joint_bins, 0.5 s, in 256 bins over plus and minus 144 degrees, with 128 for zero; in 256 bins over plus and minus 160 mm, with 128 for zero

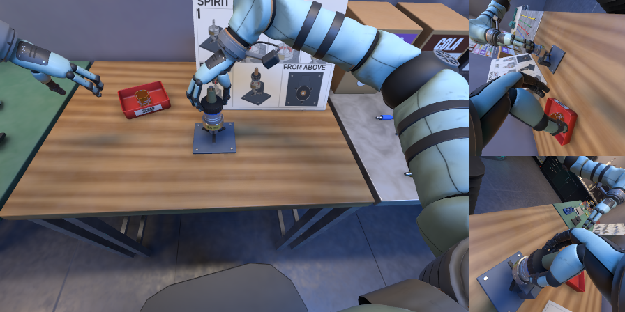R joints 86 51 -58 89 -92 85 114, 510 -68 144, -1 0 -100, -8 100 0, 45, tips 12 9 104, 18 66 105, 4 68 105. L joints 72 57 -34 80 -109 100 79, 585 211 164, 33 -2 -94, 16 99 4, 62, tips 13 -2 105, 18 -77 106, 4 -76 105. Torso joints 222. Base. Camera 148 -19 455, 55 -17 -82, -24 -97 4

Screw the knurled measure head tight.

131 125 125 122 131 136 111 165 128 112 130 129 137 129 128 136 129 128 128 128 128 128 128 128 196 128 128 128 128 128 128 128 128 128 128 128 128 128
